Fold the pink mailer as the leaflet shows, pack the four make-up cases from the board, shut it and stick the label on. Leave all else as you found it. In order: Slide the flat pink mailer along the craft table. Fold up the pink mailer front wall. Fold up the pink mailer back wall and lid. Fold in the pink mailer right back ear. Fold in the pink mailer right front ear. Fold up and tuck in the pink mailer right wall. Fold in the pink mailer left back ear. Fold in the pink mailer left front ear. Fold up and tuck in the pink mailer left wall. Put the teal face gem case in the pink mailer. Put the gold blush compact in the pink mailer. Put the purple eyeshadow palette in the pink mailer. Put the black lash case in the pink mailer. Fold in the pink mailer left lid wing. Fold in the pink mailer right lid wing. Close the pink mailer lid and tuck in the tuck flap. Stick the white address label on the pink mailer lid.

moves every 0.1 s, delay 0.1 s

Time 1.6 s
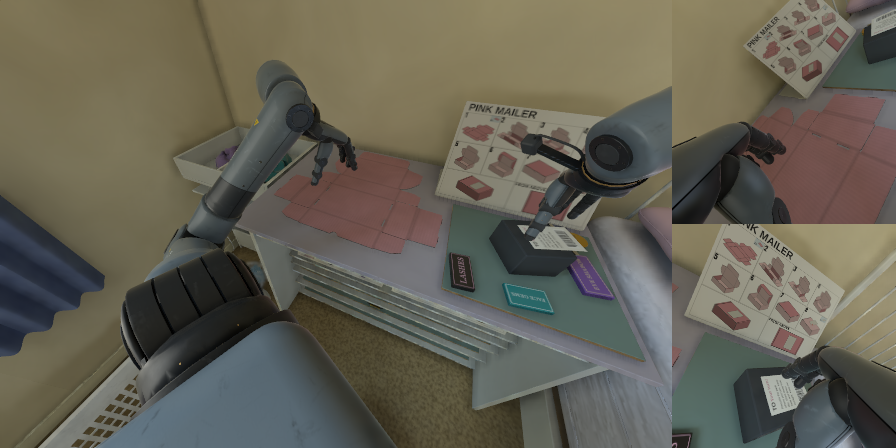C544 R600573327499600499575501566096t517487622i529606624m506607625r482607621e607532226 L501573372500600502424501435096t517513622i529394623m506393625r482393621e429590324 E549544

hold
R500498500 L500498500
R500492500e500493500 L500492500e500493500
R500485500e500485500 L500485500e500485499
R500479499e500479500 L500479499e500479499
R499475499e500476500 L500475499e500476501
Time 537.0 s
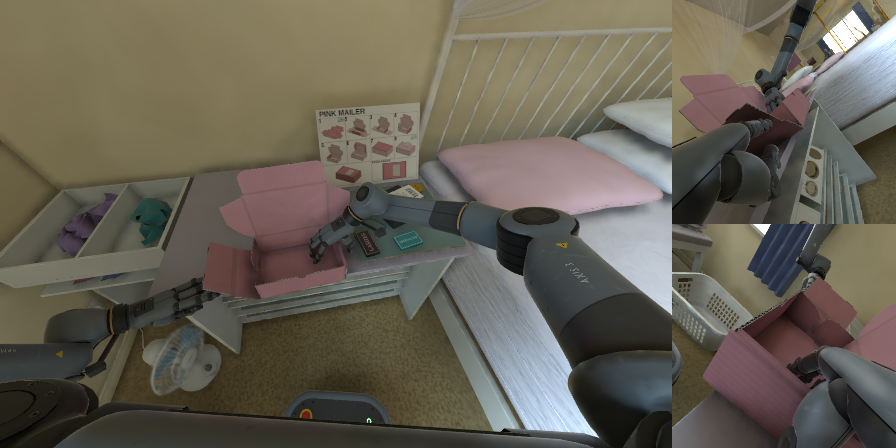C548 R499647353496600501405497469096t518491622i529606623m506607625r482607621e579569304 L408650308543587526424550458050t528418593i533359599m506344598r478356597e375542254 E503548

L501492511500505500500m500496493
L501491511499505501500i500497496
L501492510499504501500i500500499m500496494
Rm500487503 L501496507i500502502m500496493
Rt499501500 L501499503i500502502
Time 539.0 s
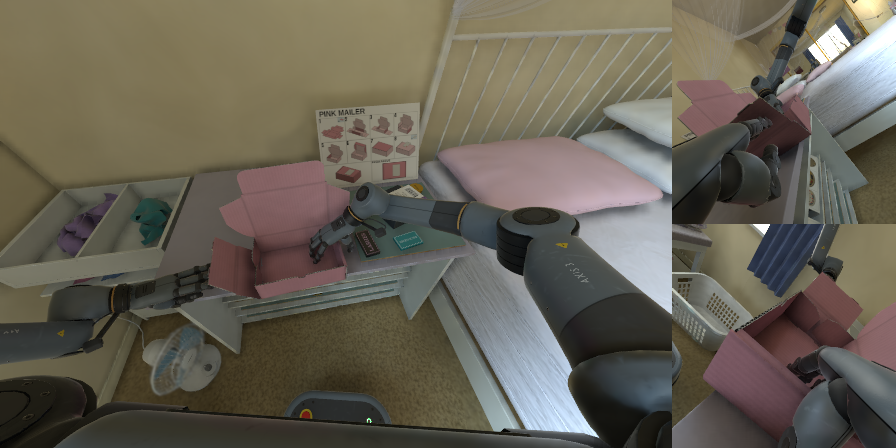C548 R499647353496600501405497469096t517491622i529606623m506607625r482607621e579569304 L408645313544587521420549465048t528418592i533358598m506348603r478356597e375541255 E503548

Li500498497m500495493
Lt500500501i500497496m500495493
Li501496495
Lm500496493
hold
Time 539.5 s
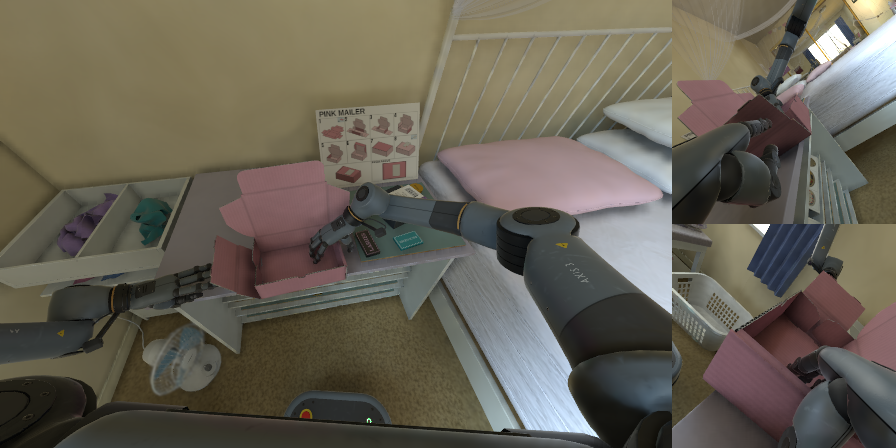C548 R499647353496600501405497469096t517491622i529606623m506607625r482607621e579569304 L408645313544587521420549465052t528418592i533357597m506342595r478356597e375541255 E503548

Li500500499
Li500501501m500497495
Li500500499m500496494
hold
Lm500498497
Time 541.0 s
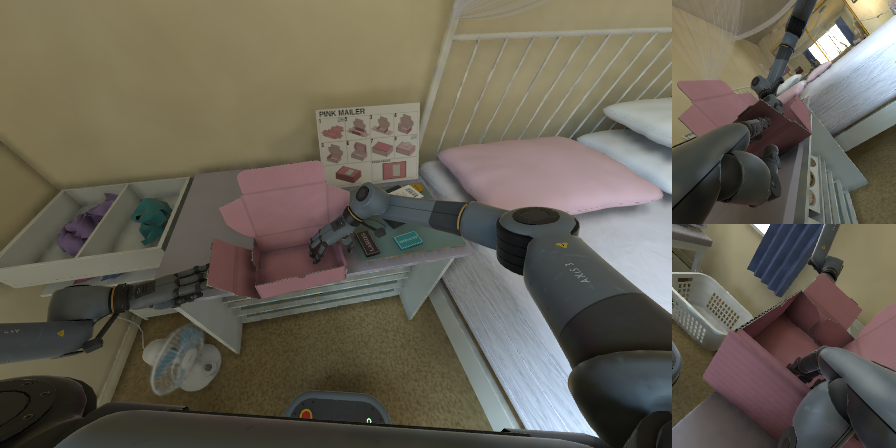C548 R499648353496600501405497469096t517491622i529606623m506607624r482607621e579569304 L408645313544587521420549465048t528418592i534356595m506351606r478356597e375541255 E503548

Lm500495495
Li500499498m500494492
Li500500499m500494492
L499499506500503500500t500500501i500500499m500495493
L497497511500505500500i500499498m500498497
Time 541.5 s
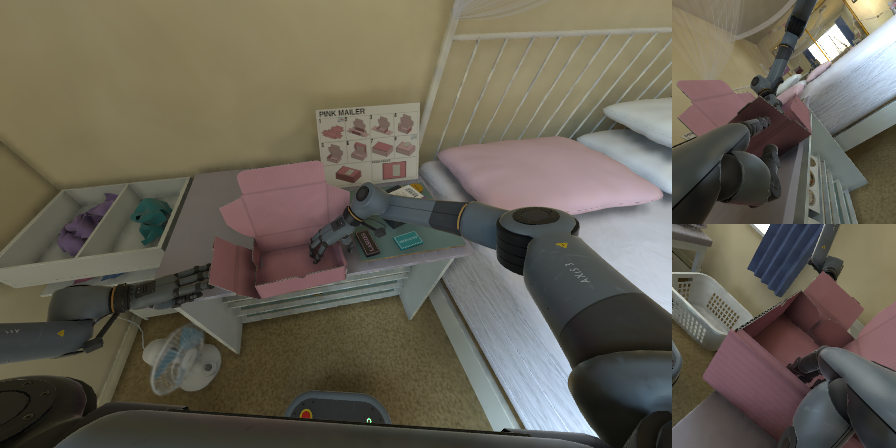C548 R499648353496600501405497469096t517491622i529606623m506607624r482607621e579569304 L408645313544587521420549465051t528418591i534355595m506345599r478356597e375541255 E503548

L499495513500506500500m500501502
L501493513500505500500m500505507
Rm500488504 L503492512499504501500m500507509
L505492511499504501500m500509510
L507491510500504501500m500506506
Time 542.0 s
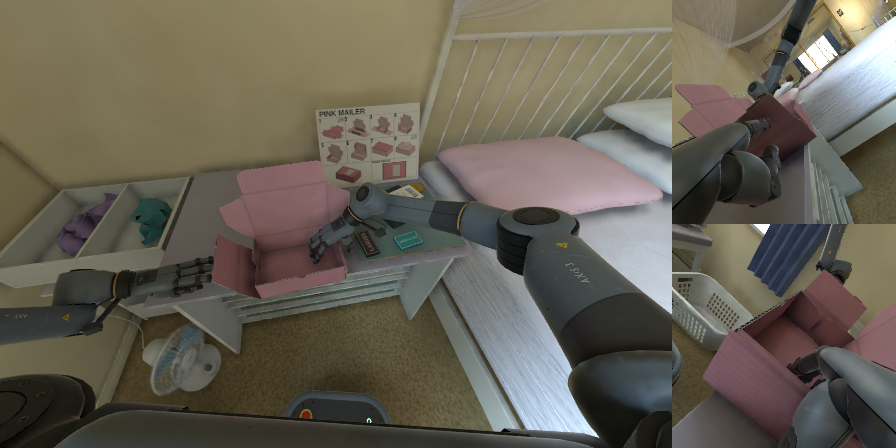C548 R499647353496600501405497469096t517491622i529606623m506607624r482607621e579569304 L408642318545587517417548472049t528418593i533357596m506348603r478356597e376543258 E503548

L508491510500503501500m500499499
L509492509499503501500m500495494
L509492509499503501500
Rm500488502 L507495507t500500499m500495493
L503498504m500492490
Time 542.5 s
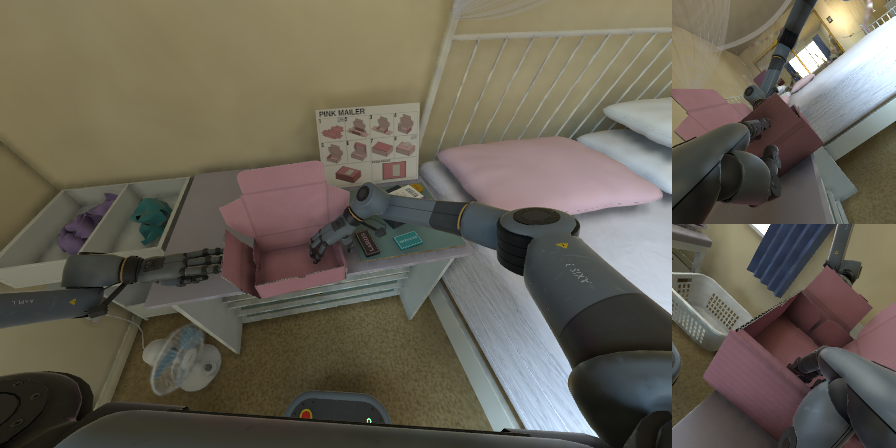C548 R499647353496600501405496469096t517491622i529606623m506607625r482607621e579569304 L412637322545588513415547477047t528418593i533357596m506352606r478356597e376542259 E503548

Lm500490487
Lm500492490
Lm500498498
Lt500500501m500504507
hold
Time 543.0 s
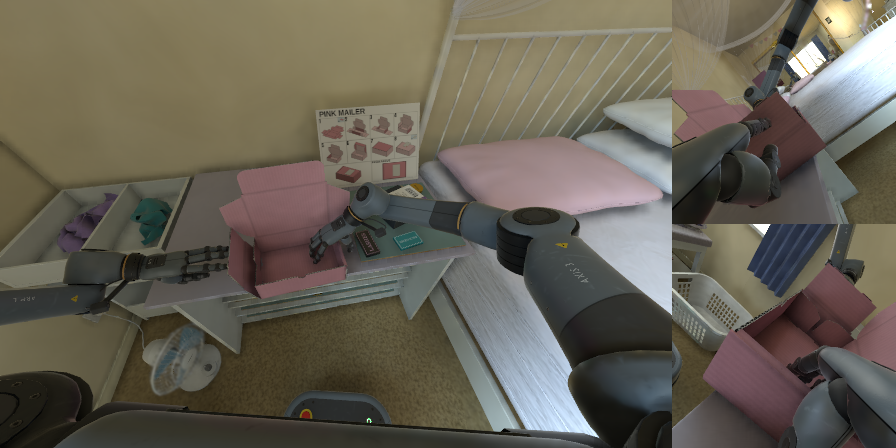C548 R499647353496600501405497469096t517491622i529606623m506607625r482607621e579569304 L413636323545588513414547478052t528418592i533357596m506342594r478356597e376541259 E503548

Lm500507509
Lt498510510i499507508m500527522r502514512
Rt500501500 Lt491552530i494551528m500574519r505549524
Lt490573530i495542525m500569511r504540520
Lt493569518i497525512m500528501r502520508
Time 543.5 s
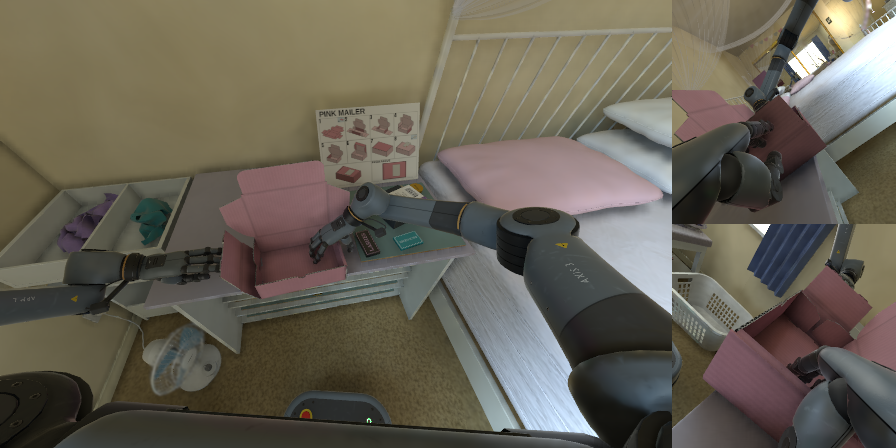C548 R499647353496600501405497469096t517491622i529606623m506607625r482607621e579569304 L412636323545588513415547478040t525432606i532372611m506380623r480375612e376541259 E503548

Lt497546503i499504503m500490502r500500501
Lt499526498i500498501m500483502r500497501
Lm500486500r500497501
Lt500509498i500498500m500487499
Li500497500m500488499r500499500
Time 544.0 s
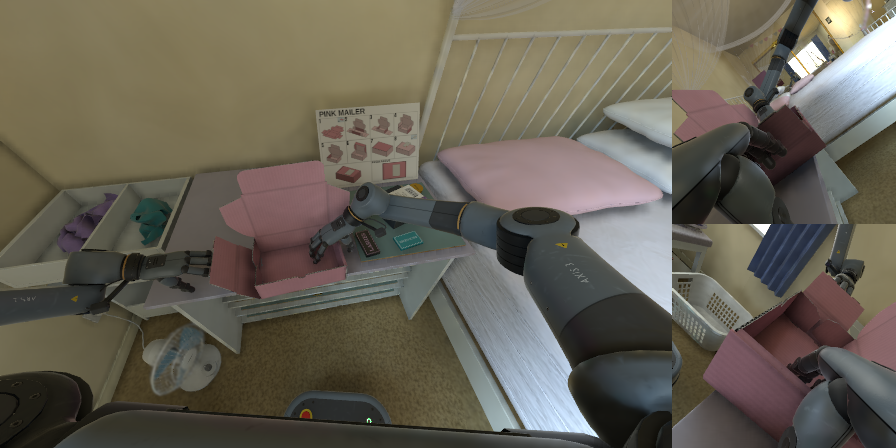C548 R499647353496600501405497469096t517491622i529606623m506607625r482607621e579569304 L413636323545588513414547478093t517508623i529397624m506400625r482394621e376541259 E503548

Lm500490499
hold
Lm500497499
Li500498499m500499499
Lm500501500
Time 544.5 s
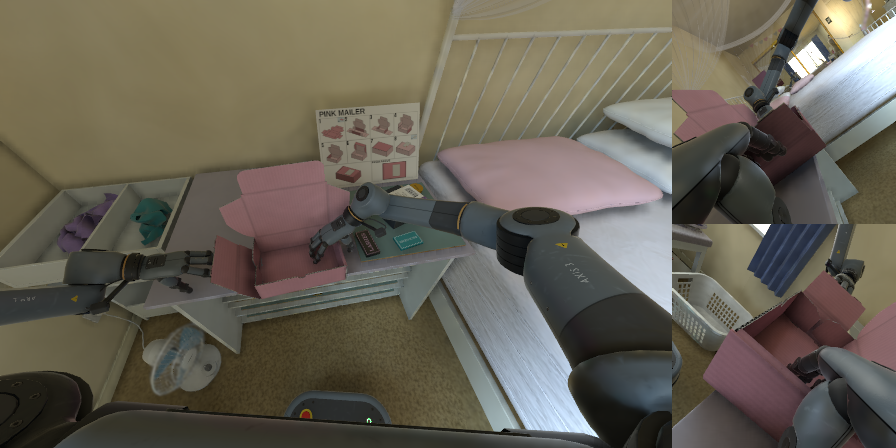C548 R499647353496600501405497469096t517491622i529606623m506607625r482607621e579569304 L413636323545588513414547478096t517513622i529396624m506388624r482393621e376541259 E503548

Lm500502500
Lm500503500
Lm500503500
hold
Lm500502501
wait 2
L505498504500501500500t500497501i500501500m500504500r500503500
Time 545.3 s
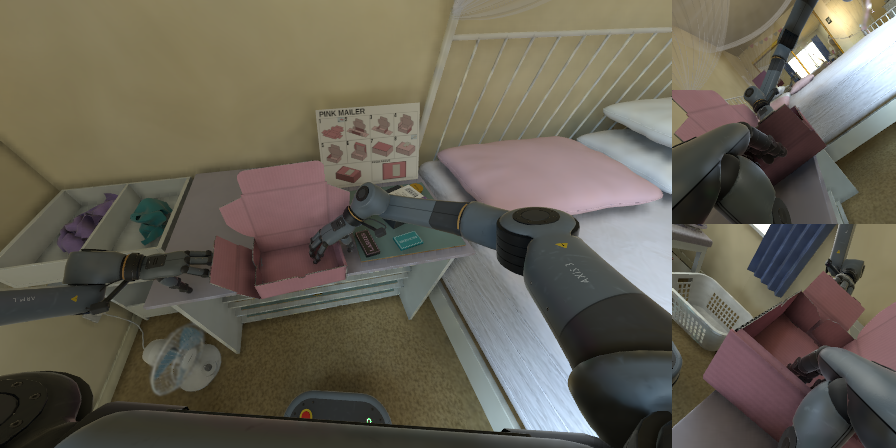C548 R499647353496600501405497469096t517491622i529606623m506607625r482607621e579569304 L412636323545588513415547478096t517513622i529398625m506393625r482393621e376541259 E503548

L510494506500501499500t500491502i499507500m500509500r501509500
L513492506t500489502i499510500m500512500r501512500
Rm500488502 L513492506500500499500t500489501i499508499m500512500r501511500
L512492507500501499500t500489500i499508499m500512500r501511500
L512492507500501499500t500490500i499510500m500512500r501511500
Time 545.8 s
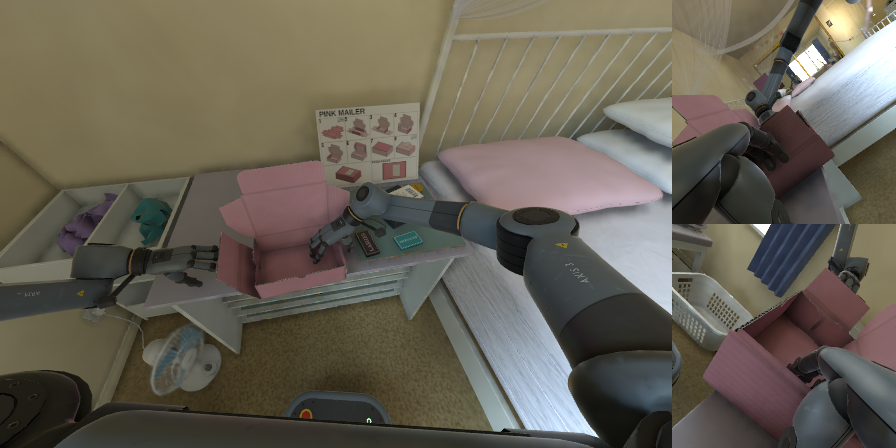C548 R499648353496600501405497469096t517491622i529606623m506607624r482607621e579569304 L418632325547588513415548479075t517500624i528409625m506408625r483407621e376540259 E503548

L512493507500500499500t499490500i499511500m500512500r501511500
L513493506500500498500t499490500i500505500m500505500r500505500
L513493506t500498500i500504500m500504500r500505500
L513493506500501498500t501493499i500506499m500503499r500504500
L512492505501501497500t502480497i499514498m500508498
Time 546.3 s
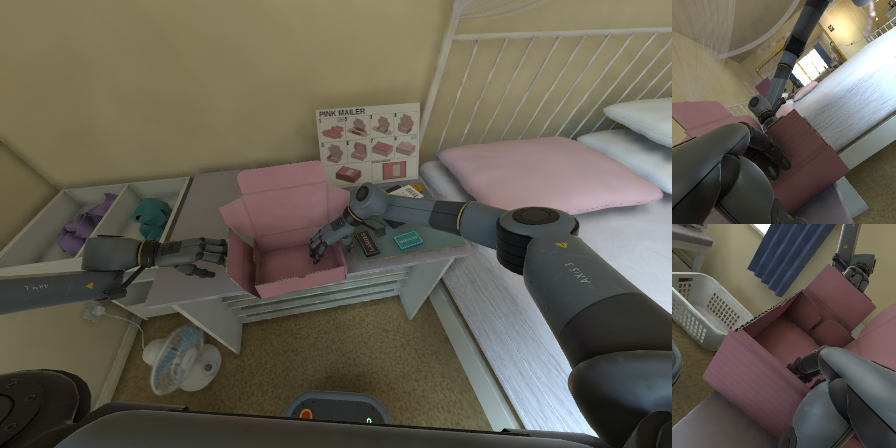C548 R499648353497600501405497469096t517491622i529606623m506607624r482607621e579569304 L425628328549586513416550480051t517488624i527421625m506421625r484419621e376540259 E503548

L512492505501500495500t503465491i498520496m500511497
Rm500488503 L513493505501500495500t499504501i500495501m500497501e501499504
L514494505501500496500m500492502e501499505
L513494505501500496500m500492502r500499500
L513495505t500508500m500495501
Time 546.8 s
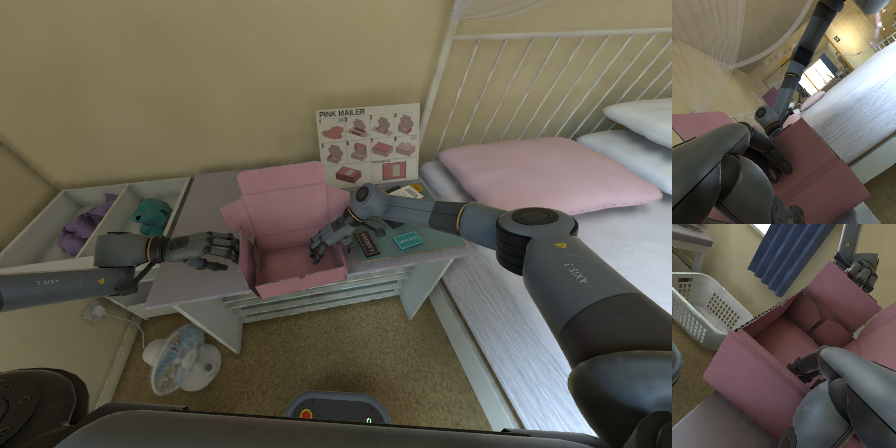C548 R499648353497600501405497469096t517491622i529606623m506607624r482607621e578570304 L432624330555582515420557481040t517480624i526424625m506423624r485422621e377540260 E503548

L514496505
L515496506
Rm500488504 L515498506499500503500
L515499505499500504500
L510500503499500503500m500499500
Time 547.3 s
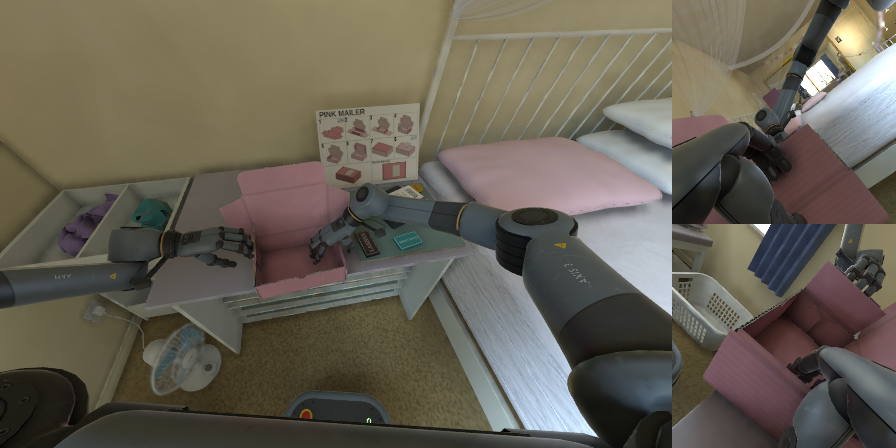C548 R499648353496600501405497469096t517491622i529606623m506607624r482607621e578570304 L439622332555582514420557481047t517485623i526422625m506421625r485422621e377540261 E503548

Rt501501500
L501501502
Li500498500
hold
Rm500488502 Li500497500
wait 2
Li500497500m500499500
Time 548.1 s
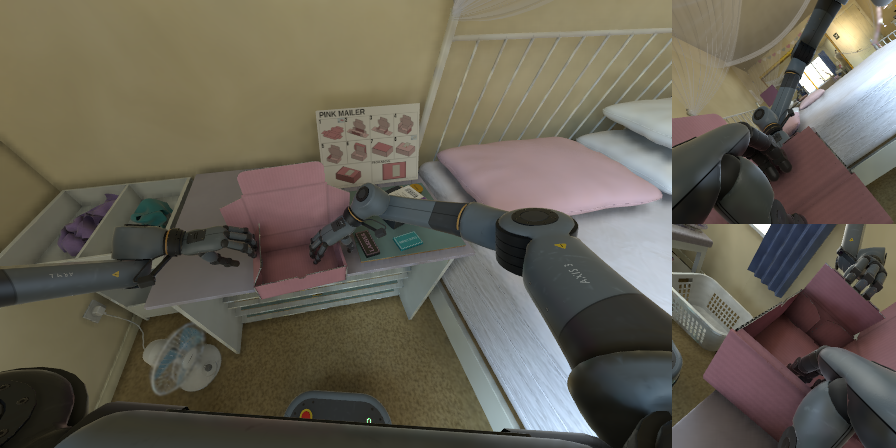C548 R500648353496600501405497468096t518491621i529606623m506607624r482607621e579570304 L441622332553583514419555481046t517485623i526423625m506421625r485422621e377540262 E503548

hold
Li500497500
hold
Li500497500
Li500496500
Rt500501501
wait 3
Lm500501500
Li500497501
hold
hold
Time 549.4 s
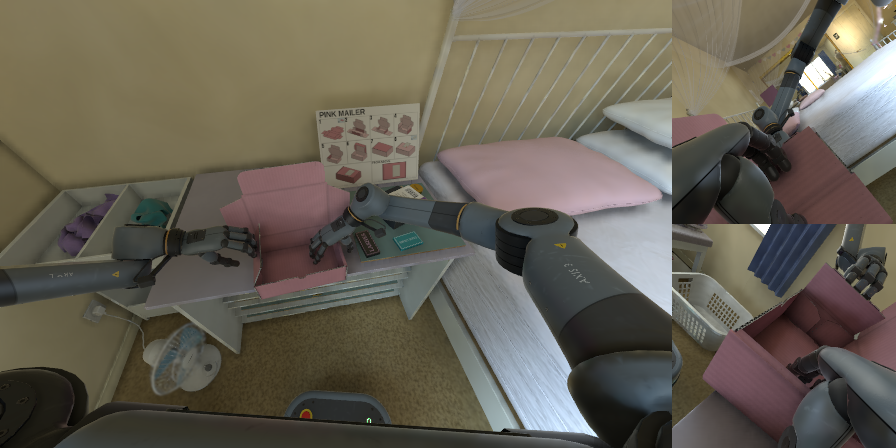C548 R499648353496600501405497468096t517491622i529606623m506607624r482607621e578570304 L441622332553583514419555481047t517485623i526422624m506422625r485422621e377540262 E503548

hold
hold
hold
hold
hold
hold
Rm500489503
Li500496500
Rt500501500
hold
Rm500489503
hold
hold
hold
hold
Li500496500
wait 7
Rm499489503
hold
hold
hold
hold
hold
hold
L504502503500500501500
Rm499490503 L508503504500499502500
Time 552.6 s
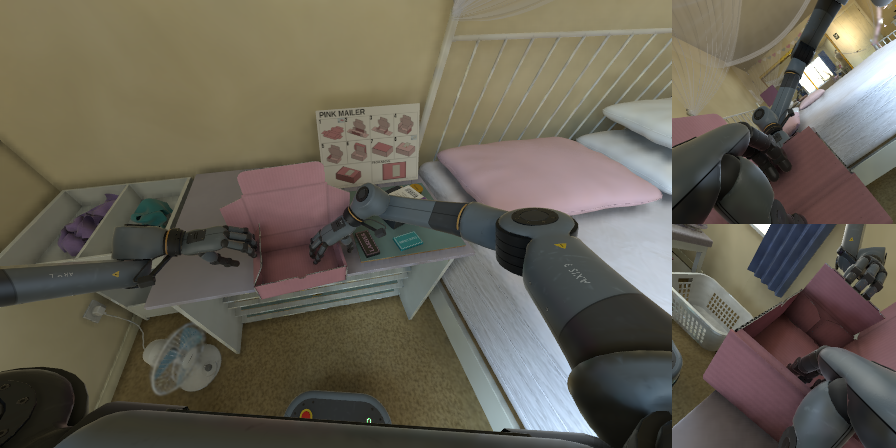C548 R499648353496600501405497469096t517491622i529606623m506607625r482607621e578570304 L441622332553583514419555481047t517485623i526422625m506422625r485422621e377540262 E503548

L510504505499499503500
L509505505499500504500
Rt501501500 L509505505499500505500
L509506504499500505500
L508507503498500505500
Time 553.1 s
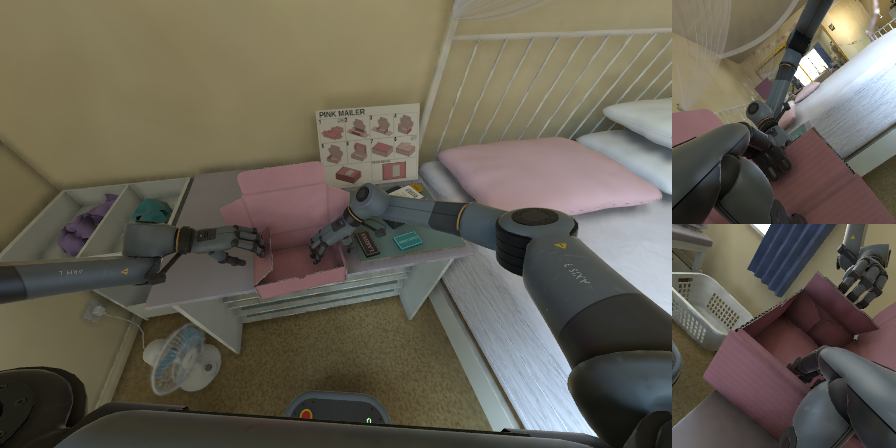C548 R499648353496600501405497469096t517491622i529606623m506607625r482607621e578570304 L445624333548587514415549480047t517485623i526421625m506422625r485422621e377540263 E503548

L507508503498500505500
L506508503499499505500i500498500
L505509503499499505500
L503509503498500505500m500499500
Rm499489503 L502510503498500504500i500502500
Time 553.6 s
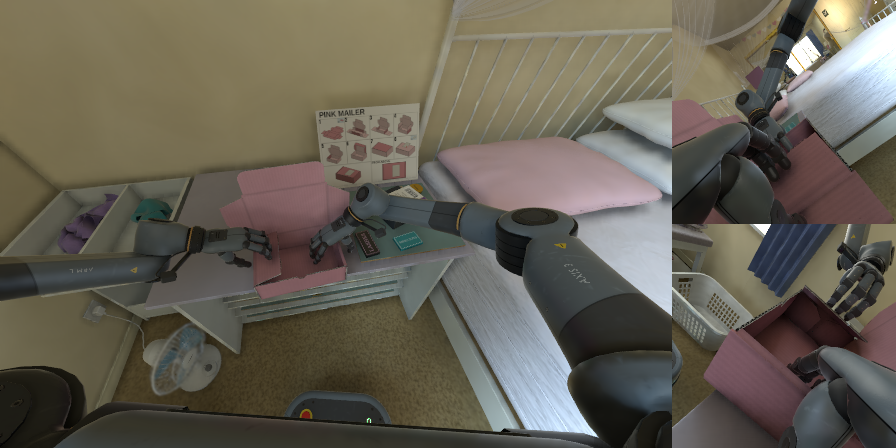C548 R499648353496600501405497468096t517491622i529606623m506608625r482607621e578570304 L448627334540591512412541478048t517485623i527419625m506422624r485422621e378541265 E503548

L501507502499500503500i500503500
hold
L500501502m500500501
L500502502500500500500
Rm499488502 L500502502
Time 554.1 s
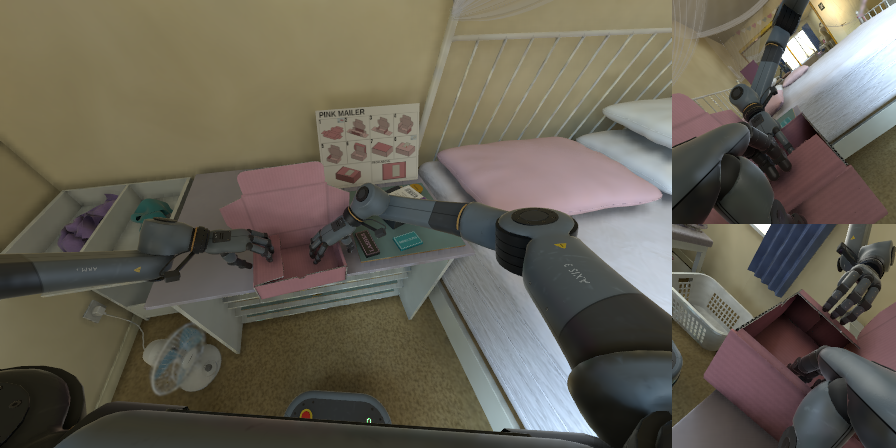C548 R499648353496600501405497468096t517491622i529606623m506608625r482607621e578570304 L448629334537592511410538478047t517485623i526421625m506421624r485422621e378541267 E503548

hold
hold
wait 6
Rm499488503
Lm500501500
L501504502499500501500
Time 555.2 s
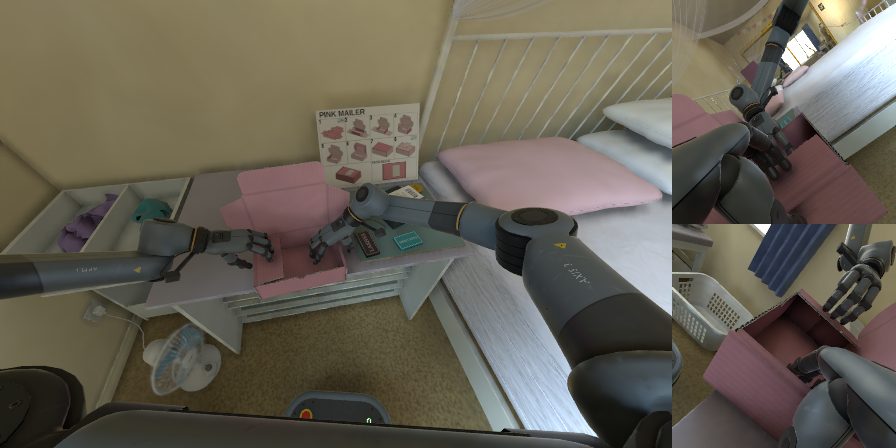C548 R499648353496600501405497468096t518491622i529606623m506607624r482607621e578570304 L448629334537592511410538478047t517485623i526421625m506421625r485422621e378541267 E503548

L501506502499500502500
L501507502499500503500
L500507502
L500508502499500502500
L500508502499500503500
